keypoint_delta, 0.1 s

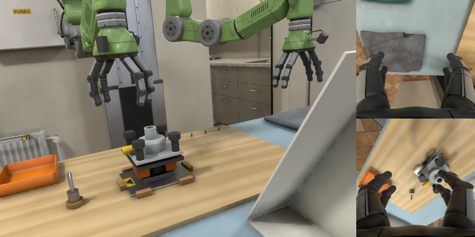R -134 94 591, 0 100 1, 92 0 -38, 97, tips 18 -58 147, 18 55 147, -18 55 147, -18 -55 147. L 366 127 836, 0 100 0, -91 0 -41, 126, tips 18 74 147, 18 -74 147, -18 -74 147, -18 74 147. Base. Camera 280, -2 25 97, 100 9 0

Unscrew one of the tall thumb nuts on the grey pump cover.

R503511490540499531459499466t500506500i500489500m500489500r500511500 L500500500
